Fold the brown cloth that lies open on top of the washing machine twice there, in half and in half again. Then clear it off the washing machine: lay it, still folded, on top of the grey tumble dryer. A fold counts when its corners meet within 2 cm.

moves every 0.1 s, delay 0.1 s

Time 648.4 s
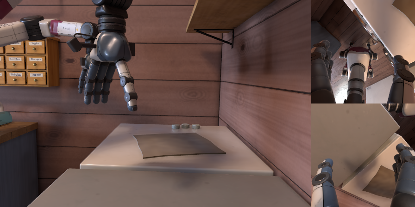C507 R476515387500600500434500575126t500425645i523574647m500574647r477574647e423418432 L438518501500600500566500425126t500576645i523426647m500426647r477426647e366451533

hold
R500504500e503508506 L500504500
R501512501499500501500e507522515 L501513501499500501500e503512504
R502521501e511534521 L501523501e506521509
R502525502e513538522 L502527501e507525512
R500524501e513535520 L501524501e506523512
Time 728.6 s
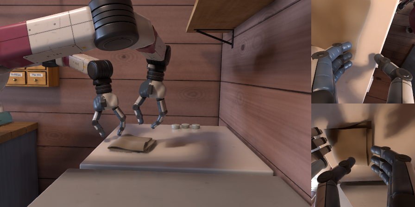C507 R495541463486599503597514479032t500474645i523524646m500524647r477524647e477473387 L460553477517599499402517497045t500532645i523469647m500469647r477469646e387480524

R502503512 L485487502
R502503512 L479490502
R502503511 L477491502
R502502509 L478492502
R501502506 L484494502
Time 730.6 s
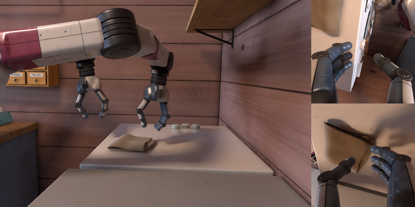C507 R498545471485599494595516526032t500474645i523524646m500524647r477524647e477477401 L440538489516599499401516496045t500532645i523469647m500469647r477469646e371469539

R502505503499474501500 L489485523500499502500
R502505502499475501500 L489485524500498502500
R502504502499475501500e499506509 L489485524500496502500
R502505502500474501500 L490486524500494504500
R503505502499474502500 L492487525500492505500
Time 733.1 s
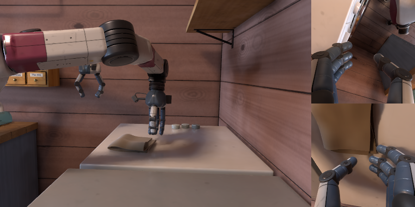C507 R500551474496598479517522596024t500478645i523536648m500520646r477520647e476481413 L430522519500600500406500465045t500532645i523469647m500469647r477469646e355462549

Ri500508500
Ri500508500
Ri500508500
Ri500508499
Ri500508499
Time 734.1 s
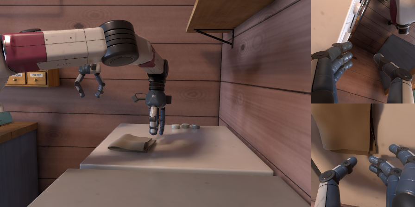C507 R500551474496598479517521596024t500478645i523560646m500520646r477519647e476481412 L430522519500600500406500465045t500532645i523469647m500469647r477469646e355462549

R501510503506500499500i500508498
R500510502505500499500i500508497
R500509501i500508497
R500508501i500508497
R500508500i500508497
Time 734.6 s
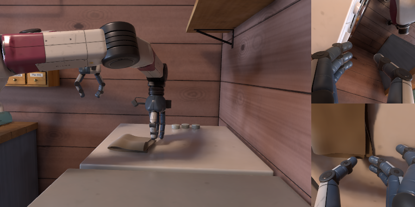C507 R501556475498599486518514597024t500478645i523573642m500520646r477519647e477483410 L430522519500600500406500465045t500532645i523469647m500469647r477469646e355462549

R500506500i500506497
R500504500i500505498
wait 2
Ri500502500
Ri500502500
Ri500502499
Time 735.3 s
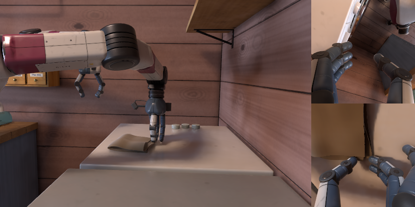C507 R501559475498599486517514597024t500478645i523583639m500519646r477519647e477484410 L430522519500600500406500465045t500532645i523469647m500469647r477469646e355462549

Rt500504502i500503499
hold
Rt500505501
Rt500508499i500502499
Rt500509498i500502499
hold
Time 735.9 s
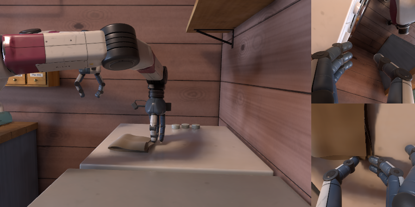C507 R501559475498599486517514597018t500484646i523586638m500519646r477519647e477484410 L430522519500600500406500465045t500532645i523469647m500469647r477469646e355462549

Rt500505499
Ri500501500
hold
Ri500501500
Ri500502499
hold
Ri500502499
R500500500
R500498500
R500495500i500502500
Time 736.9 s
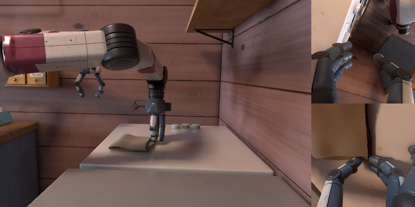C507 R501558475498599486517514597013t500489645i523590636m500520646r477519647e477484410 L430522519500600500406500465045t500532645i523469647m500469647r477469646e355462549

R500489500
R500485500i500502499e500496497
R500483500i500504498
R500484500
R501487500i500503498
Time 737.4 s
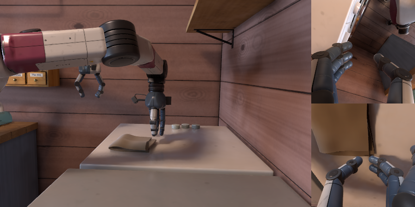C507 R501552475498599486517514597012t500490645i523595634m500520646r477519647e477482409 L430522519500600500406500465045t500532645i523469647m500469647r477469646e356462549

R500491500i500504497
R500496500
hold
Ri500502499
Ri500502499
Ri500502498
R500500500500501500500t500488500i500465516m500501500r500501500
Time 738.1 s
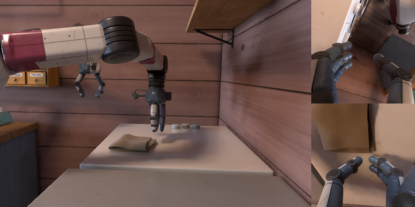C507 R501549475498599486517514597012t500490645i523601630m500520646r477519647e476479409 L430522519500600500406500465045t500532645i523469647m500469647r477469646e355462549

R500500500500503500500i500461516
R500500500500507500500
R500501500500511500500i500481503
R499501500500513500500i500485501
R499501500500515501500i500487500
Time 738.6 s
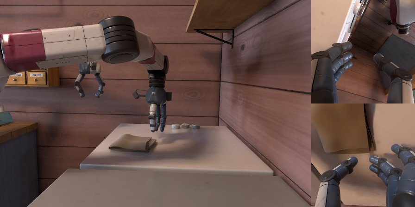C507 R501549475496599486527514595024t500479645i523562646m500520647r477520647e476479409 L430522519500600500406500465045t500532645i523469647m500469647r477469646e355462549

R499500500500516501500i500487500
R499501499500517500500i500487500e501503498
R499501499500517500500i500487500
R499501499500516500500i500488500
R500500500500516500500i500488500
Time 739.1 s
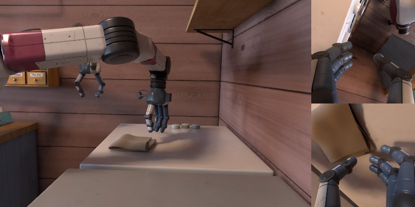C507 R500549475492599488553515584025t500478645i523541646m500520647r477520647e476480409 L430522519500600500406500465045t500532645i523469647m500469647r477469646e355462549

R499500500500517500500i500488500
R499501499500517501500i500488500
R499501499500516501500t500501500i500501500
R500501499500516500500t500504499i500502500m500498500r500498500e502503497
R499501500500516500500t500499500i500494500m500500501r500501500
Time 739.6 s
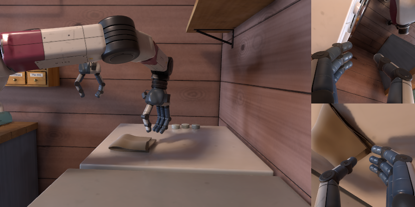C507 R500550475488599491575515564025t500478645i523526646m500520647r477520647e477479408 L430522519500600500406500465045t500532645i523469647m500469647r477469646e355462549

R499501500500517500500t500499500i500492500m500501500r500501500
R499500500500517500500m500501500r500501500
R499500499499516500500
R499501499499516501500
R499501500500516501500
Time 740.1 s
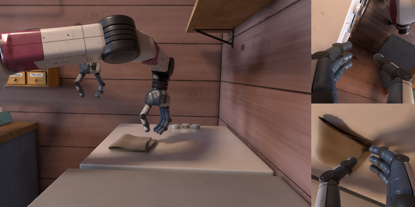C507 R499550475486599494590515541025t500478645i523521646m500521647r477521647e477479406 L430522519500600500406500465045t500532645i523469647m500469647r477469646e355462549

R499501499500517500500e502502493
R499501499500517500500
R499502499500516500500
R500502500500515500500
R499504500500512500500
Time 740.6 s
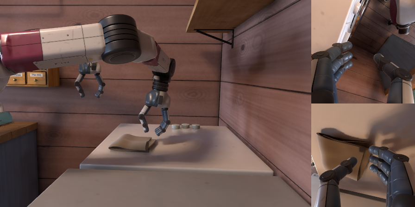C507 R499551474484599498598516509025t500478645i523521646m500521647r477521647e478480403 L430522519500600500406500465045t500532645i523469647m500469647r477469646e356463549

R499506500500508500500
R500508499
R500508499
R500508500
R500508501
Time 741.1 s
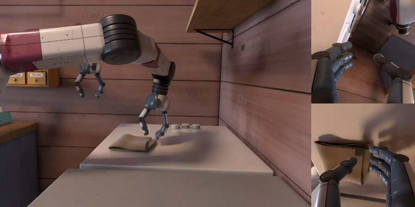C507 R498553474484599500599516497025t500478645i523521646m500521647r477521647e478480402 L430522519500600500406500465045t500532645i523469647m500469647r477469646e356463549

R500508500
R500506500
R500504500
R500503500
hold
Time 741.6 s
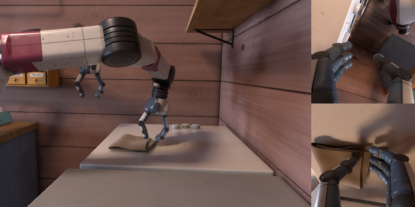C507 R498557474484599500599516497025t500478645i523521646m500521647r477521647e478482403 L430522519500600500406500465045t500532645i523469647m500469647r477469646e356463549

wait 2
Rt500506501
hold
Rt500507500
Rt500506499
Rt500505499
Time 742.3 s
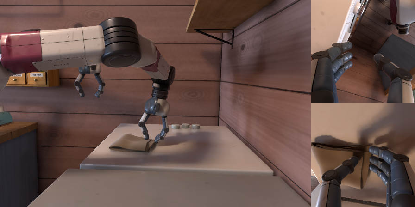C507 R498557474484599500599516497021t500482646i523521646m500521647r477521647e478482403 L430522519500600500406500465045t500532645i523469647m500469647r477469646e356463549

hold
hold
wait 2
R500498500
R500495500
R500489500
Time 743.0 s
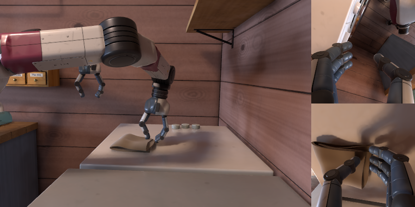C507 R498557474484599500599516497019t500485645i523521646m500521647r477521647e478481403 L430522519500600500406500465045t500532645i523469647m500469647r477469646e356463549

R500485500e499496497
R500482500
R500483500
R500487501
R500492501
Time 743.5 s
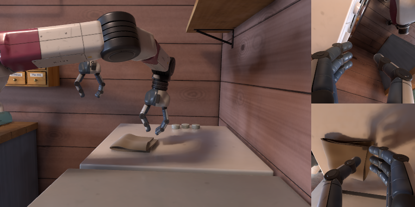C507 R498550474484599500599516497017t500486645i523521646m500521647r477521647e478479402 L430522519500600500406500465045t500532645i523469647m500469647r477469646e355462549

hold
hold
hold
Rt500494500i500505500
hold
Rt500494500i500506501
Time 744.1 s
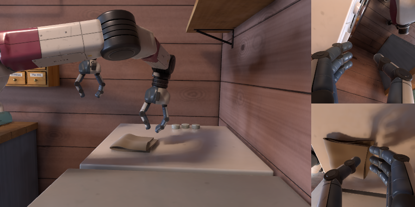C507 R498547474484599500599516497019t500484645i523523647m500521647r477521647e477478402 L430522519500600500406500465045t500532645i523469647m500469647r477469646e356462549

Rt500493500i500506501
Rt500494500i500506500
Ri500505500
Ri500505500
Ri500505500
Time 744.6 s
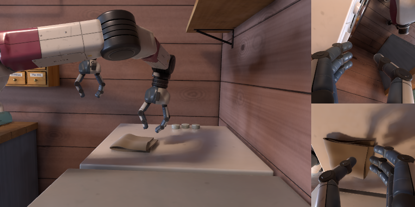C507 R498548474484599500599516497027t500476645i523531647m500521647r477521647e477478402 L430522519500600500406500465045t500532645i523469647m500469647r477469646e356462549

Ri500505500
Ri500505500
hold
hold
R500500500500497500500
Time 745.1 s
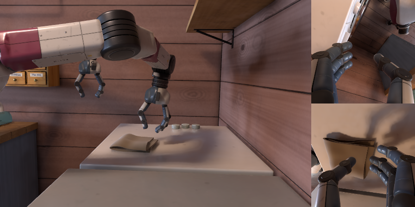C507 R498548474484599500599516497028t500476645i523537647m500521647r477521647e477478402 L430522519500600500406500465045t500532645i523469647m500469647r477469646e356462549

R501500500500493500500
R502501501500486500500
R502502501500480500500
R502503501500476500500e500506508
R502503501500475500500
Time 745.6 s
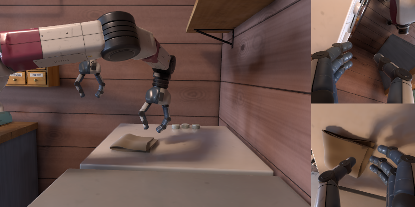C507 R499548475484599497597516520028t500476645i523538647m500521647r477521647e477478404 L430522519500600500406500465045t500532645i523469647m500469647r477469646e356462549

R502503502501475500500
R503501502501475499500
R502502501500474499500
R502502501500474500500
R502503501500475500500e500505505
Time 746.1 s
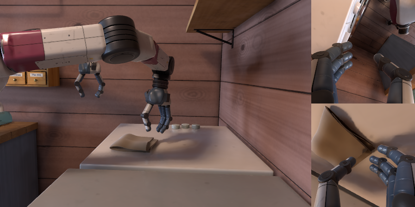C507 R500549475488599491577515562028t500476645i523538647m500521647r477521647e477479408 L430522519500600500406500465045t500532645i523469647m500469647r477469646e355462549

R503503501500475499500
R503503501500475499500
R502501502501475500500
R502502501501474500500
R502503501500475500500
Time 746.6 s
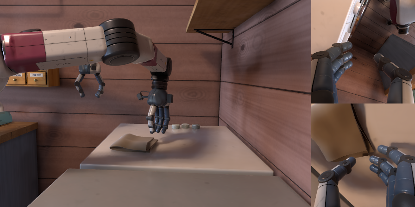C507 R502550476493599487542514590028t500476645i523538647m500521647r477521647e476481410 L430522519500600500406500465045t500532645i523469647m500469647r477469646e356463549

R502504501500478499500e500504501
R502505501500482499500
R501506500500489500500 L500500500
R500506500
R500503500
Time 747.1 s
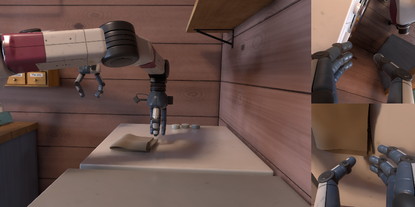C507 R503552476498599486512514598028t500476645i523538647m500521647r477521647e476482411 L430522519500600500406500465045t500532645i523469647m500469647r477469646e355462549

hold
hold
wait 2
R500501500
R500502500
R500504500
